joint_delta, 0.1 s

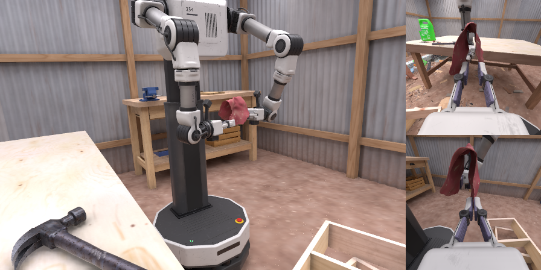R joints 71 1 75 -103 89 171, 377 -39 865, -22 98 0, 97 22 9, 2. L joints 68 -1 95 98 -99 -27, 336 34 884, 19 -98 8, -98 -19 0, 20. Torso joints 817. Camera 1146 -615 1035, -84 49 -22, 51 86 -6

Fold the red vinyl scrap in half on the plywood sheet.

R500500500500500500499 L499500504502495494500
